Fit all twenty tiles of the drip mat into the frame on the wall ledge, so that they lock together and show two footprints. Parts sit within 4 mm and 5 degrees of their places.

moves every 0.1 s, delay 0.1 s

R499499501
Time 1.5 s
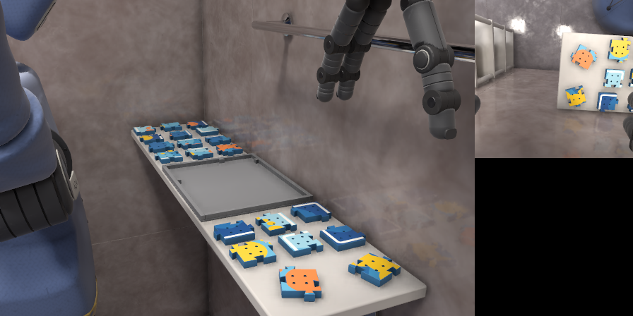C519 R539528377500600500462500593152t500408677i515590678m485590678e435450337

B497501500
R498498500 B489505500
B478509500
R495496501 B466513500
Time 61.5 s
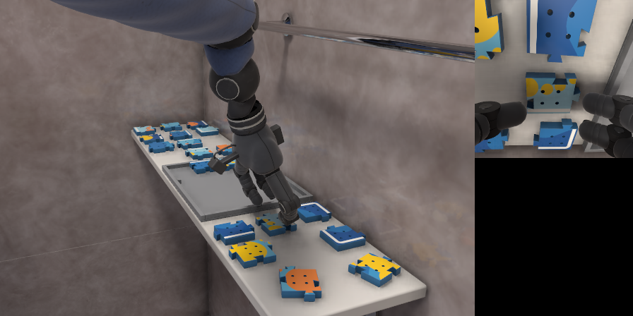C519 R516591440527593524457490590052t500462662i515537664m485537664e453483323

R499506498499499499500
R499508498
R499508499
R499506499
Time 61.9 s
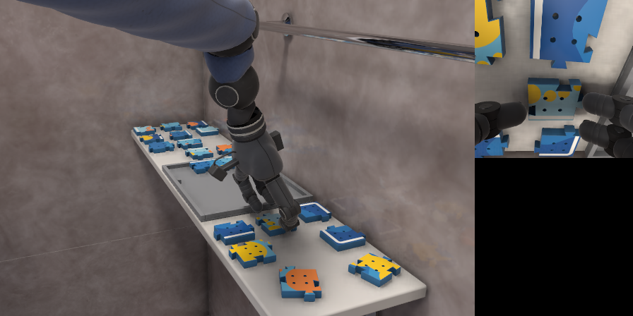C519 R516594440528593523456491589052t500462662i515537664m485537664e453484323

R499504500
hold
hold
hold
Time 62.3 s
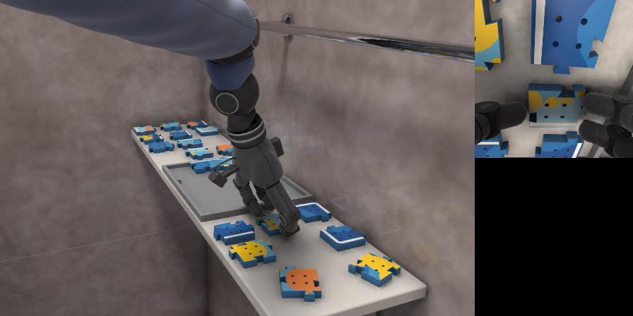C519 R516596439528593523456491589052t500462662i515537664m485537664e453485323

Rt500508496i500492496m500492496
Rt500512496i500488496m500488496
Ri500489497m500489497
Rt500495502i500503500m500490499
Rt500497501i500500499m500500499
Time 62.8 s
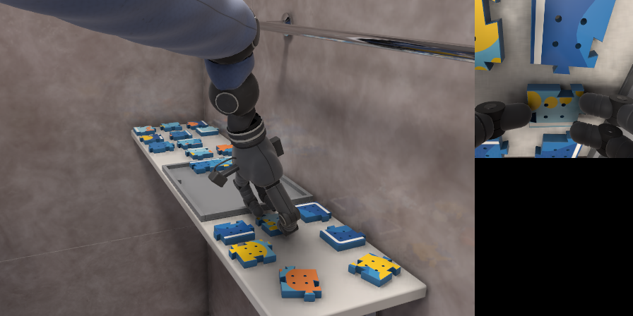C519 R516596439528593523456491589040t500467661i515533662m485526660e453485323

Rt500502499i500497498m500499498
Rt500510494i500492495m500496497
Rt500510494i500492496m500494498
Ri500491496
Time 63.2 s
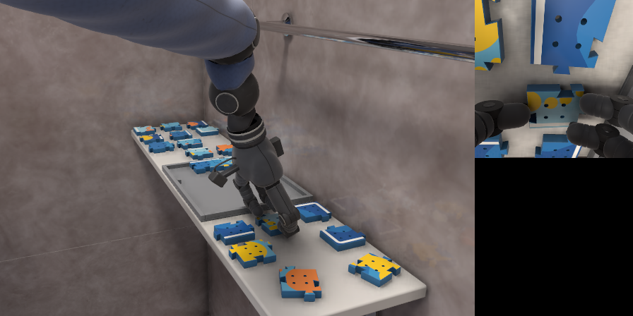C519 R516596439528593523456491589039t500466660i515534661m485522658e453485323

R499499500t500509496i500486496m500495500
Ri500485495
R498498500t500509496
R498497500t500510496i500484495m500498499
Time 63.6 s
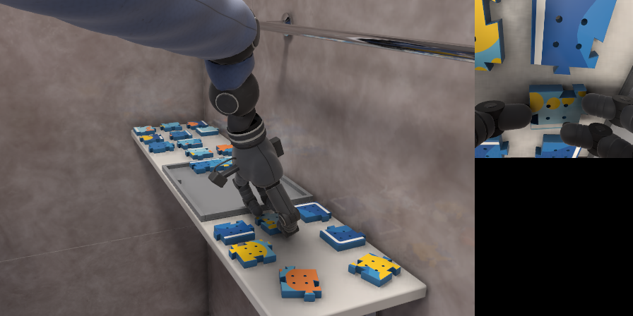C519 R516596439528593523456490589036t500467659i515536661m485517657e453485323

hold
R499496500
R499494500
R499493500
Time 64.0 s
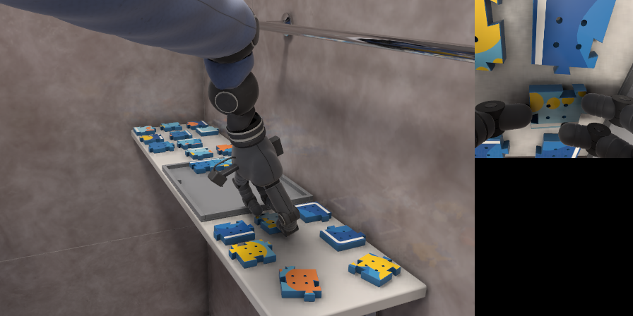C519 R516595439528593523456491589035t500468659i515535662m485516657e453485323

R499492500
R499490500
R499488501
R499490501
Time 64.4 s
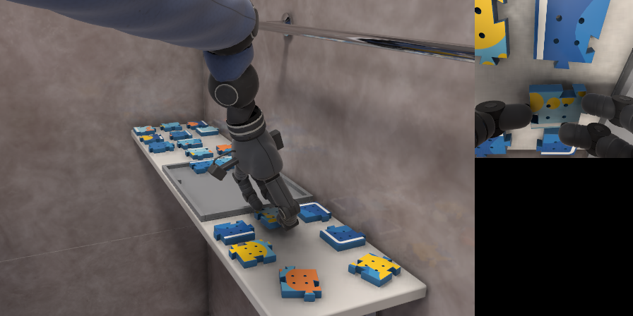C519 R516592439528593523456491589035t500468659i515536662m485516657e452484322

hold
hold
hold
R499492503e501497502
R499488508e503493505
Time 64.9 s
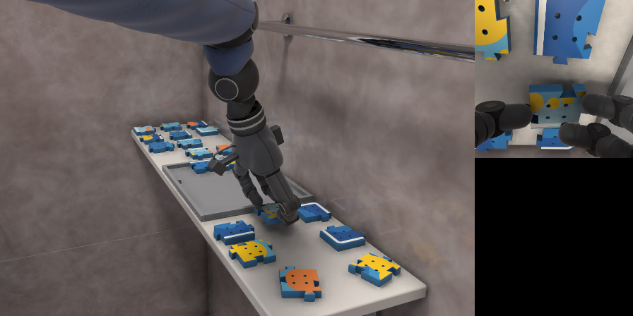C519 R516591439528593523456491589035t500468659i515536662m485516657e452484322

R497490525501501500500e512492517
R495495542
R494497555501501501500t500509496i500483493
R494498559501501500500e529493547
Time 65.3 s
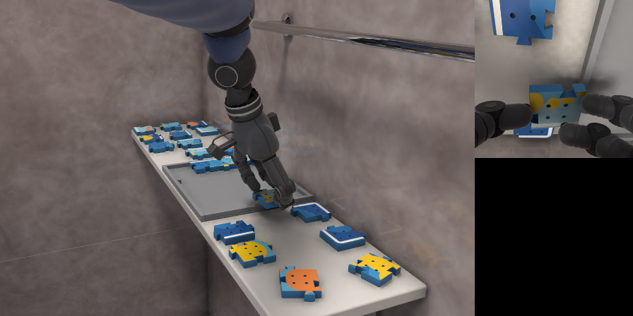C519 R515588452528593524457490590035t500468659i515535662m485516657e457480329

R494497560501502500500
R493496560502502500500
R493496560e523498549
R493496559502501500500e521498552
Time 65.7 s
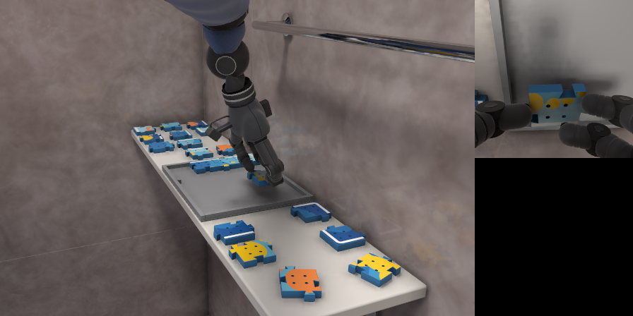C519 R513587477528593525460488591035t500467659i515535661m485516657e469477351

R494497559e519499552
R494500558502501500500e517502552
R495501551e513504544
R496502540502501499500e509505535
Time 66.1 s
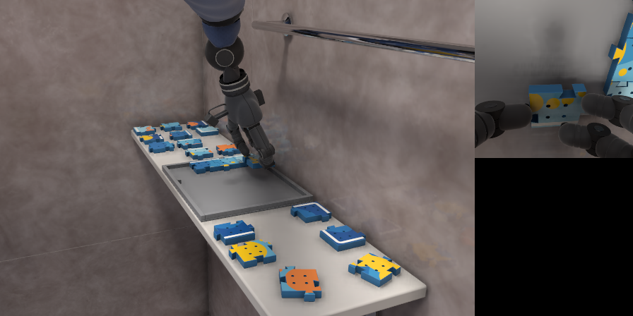C519 R511587502527593526461486591035t500467659i515535661m485516657e478476374

R498505525
R498507510
R499505502
R499501500500500500500
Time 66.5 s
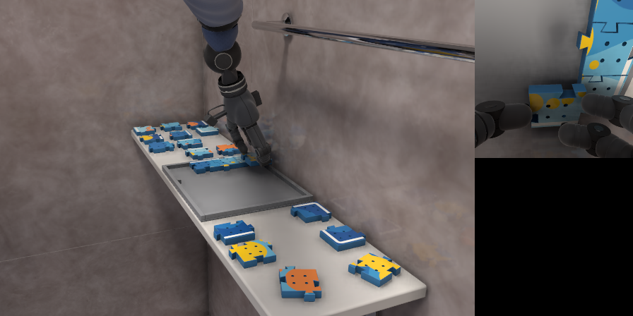C519 R511590511528592527462485591035t500467659i515535661m485516657e481477385

hold
R499498501
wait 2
Rt500509497
R500498500
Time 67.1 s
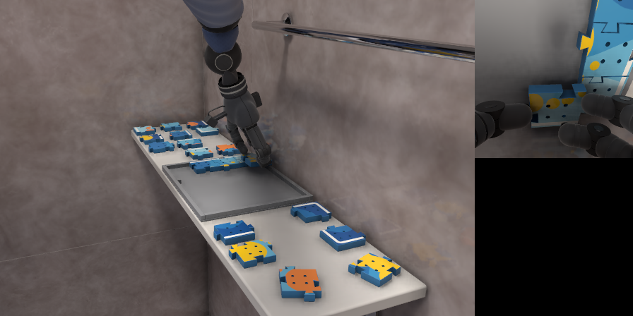C519 R511590511528592527462485591035t500467659i515535661m485516657e481478385

hold
R499498500
hold
hold
R496499502500502496500
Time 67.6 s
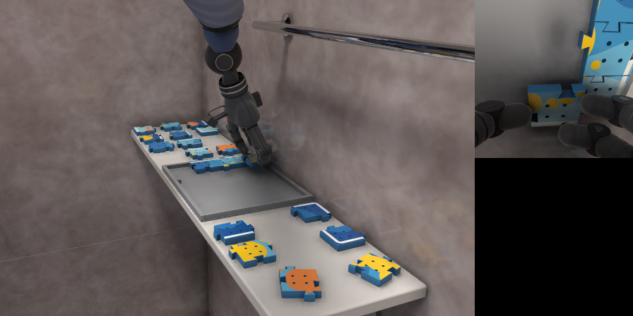C519 R511590511528592527462485591035t500467660i515535661m485516657e481478385

R494501503500503493500
R494502503500502494500
R497502501
R499502500
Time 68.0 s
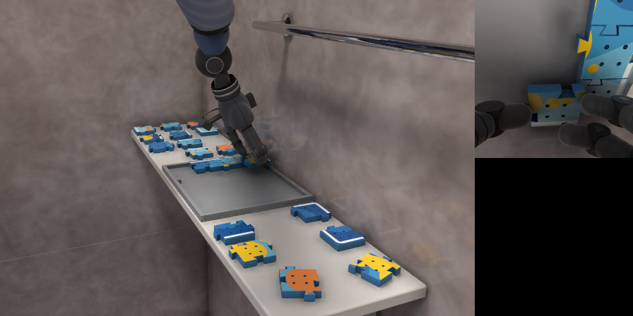C519 R510591511535590526464488592035t500467660i515535661m485516657e481478387

R498503500
R498504501
R499504501
R499502501
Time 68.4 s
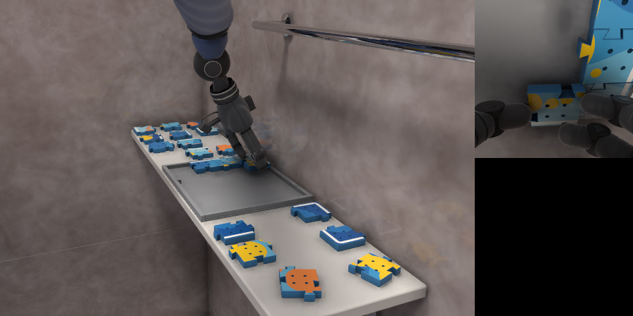C519 R510593511535590526464488592035t500467660i515534661m485516657e481479387

hold
hold
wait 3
R498499501
hold
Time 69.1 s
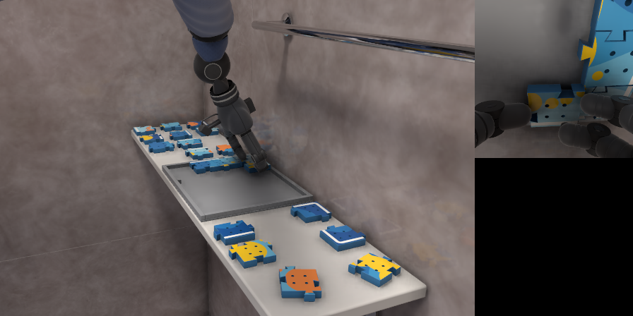C519 R510594511535590526464488592035t500467660i515534661m485516657e482480387

hold
hold
R499498501t500505498i500492497
R498497501t500501500i500499500
R498496501t500499502i500502503m500502500
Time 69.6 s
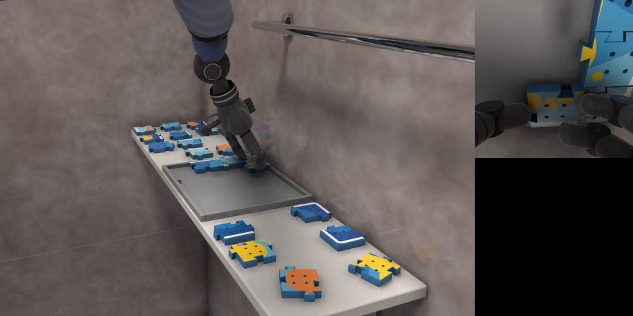C519 R510594511535590526464488592036t500466661i515534661m485516657e482480387

R498495501t500497505i500503505m500503500
R499493501t500496506i500505507m500505500
R499491500t500498503i500502503m500509501
R498487499t500499498i500499498m500517506e498492496
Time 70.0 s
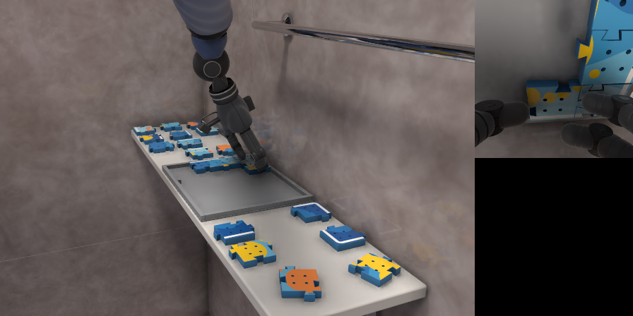C519 R510592512535590526464488592042t500463665i515537666m485518657e482479387

R497485497499497501500t500500496m500515506
R495486486498488502500i500499497m500511505
R493490473498477503500m500505502
R492495462497469505500
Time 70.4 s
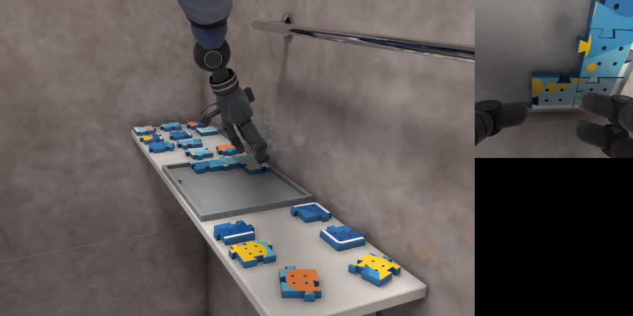C519 R509587509532591527457489590050t500463663i515536664m485534663e480475383

R491499458495465505500t500499499e486501453
R491500459495464505500t500499500e487497464
R490499460494464504500e488494470
R490498459493463503500m500501500e490492478
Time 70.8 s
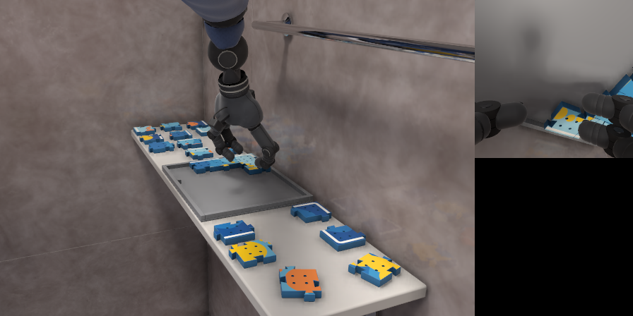C519 R505587493512594532421489560051t500462662i515536663m485536663e474475363

R489498458493463503500e492489487
R489499458492463502500e494486492
R490500459492463501500e496486498
R493501461492462499500e498485503
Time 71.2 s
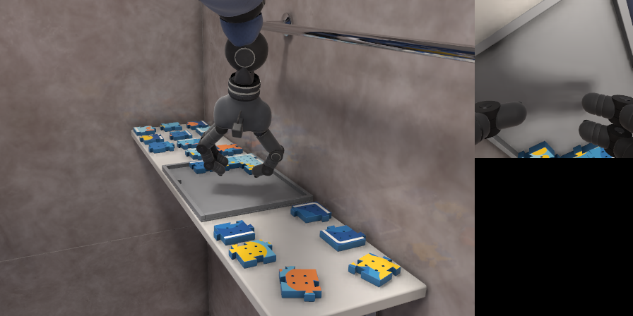C519 R500587475494597525401490512052t500462662i515536663m485537663e470470355

R496502461492462498500e499484507
R501500462492462498500e499482509
R504500463492462497500e499483510
R505499463493462495500e497484505
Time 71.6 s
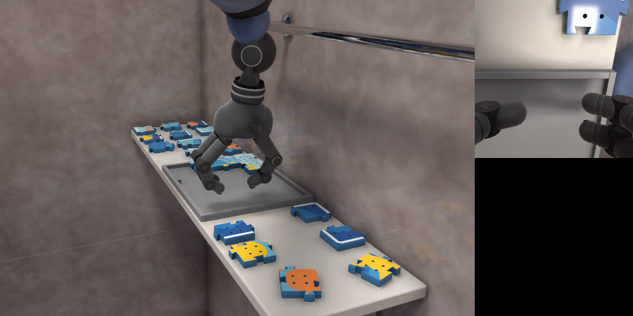C519 R498588458487599509409492459052t500462662i515536663m485537663e469463356

R505499463494462494500e495485500
R504500463495462494500e493487494
R505501464495462494500e492494487
R505501464496462493500e490508473
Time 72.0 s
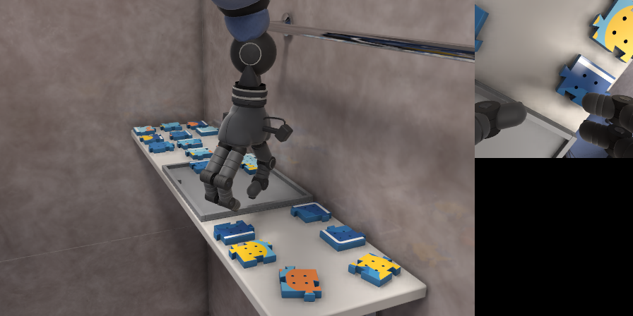C519 R501588441493600496444493417052t500462662i515536663m485537663e466456354

R505500463498462492500e485513463
R505499463499462492500
R504498466500465493500
R503499472500470494500e478522457
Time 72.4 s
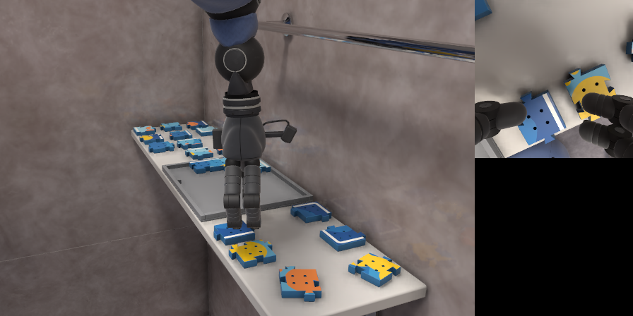C519 R504589425507600494496494400052t500462662i515536663m485537663e459459340

R503501477501475495500e479533457
R502504485500484497500e486531469
R500506492500492498500e493522484
R500504498500497499500
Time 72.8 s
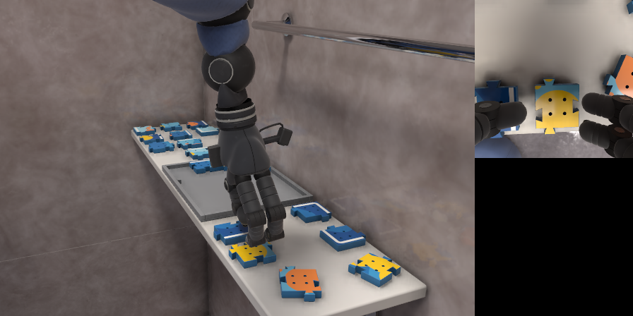C519 R506590416515599499532494405052t500462662i515536663m485537663e451469324

hold
hold
hold
R498503500500499500500
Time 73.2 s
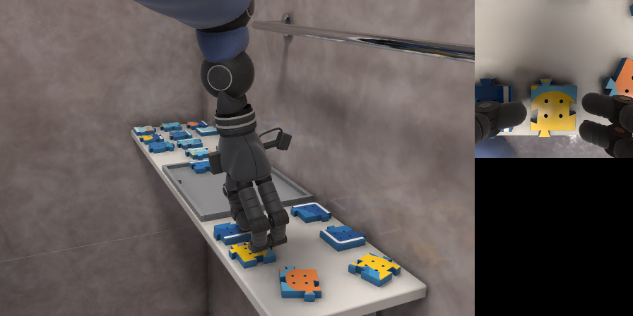C519 R506591415516599499535494406052t500462662i515536663m485537663e450472322

R498508500500498500500
R498510500
R499509500500499500500
R499507500
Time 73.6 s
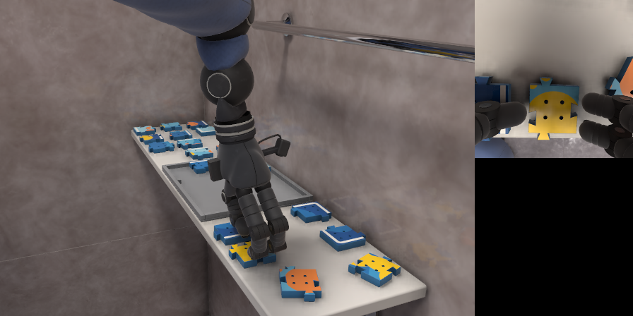C519 R506594415516599500536494407052t500462662i515536663m485537663e450473322

R499505500
R498502501
hold
R499501500
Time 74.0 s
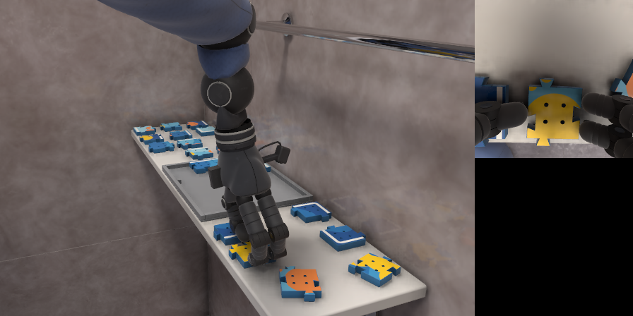C519 R506597415515599500537494407051t500463662i515536663m485537663e451474322

Rt500498501
Rt500502498i500496497m500496497
Rt500511497i500488497m500488497
Rm500488497
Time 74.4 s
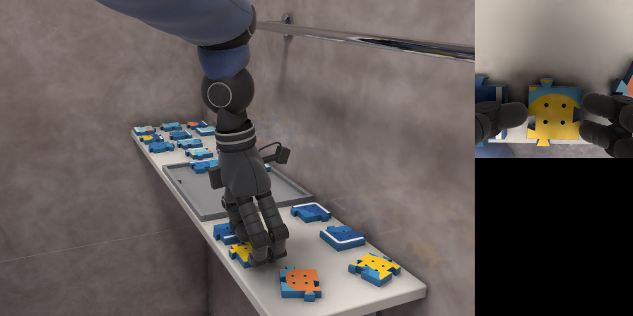C519 R506597415515599501537495407050t500463661i515536663m485536663e450475322

Rt500497501i500499500m500502500
Rt500501499m500500499
Rt500501499
Ri500500498m500499499
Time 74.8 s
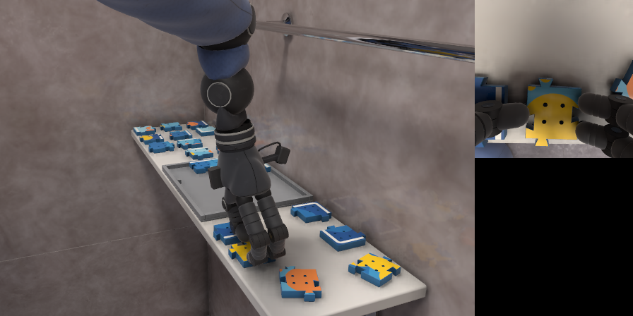C519 R506597415516599500537494407046t500465660i515532662m485533661e451474323

hold
hold
Rt500503498i500498499m500497499
Ri500498499
R498499501t500504497m500496498
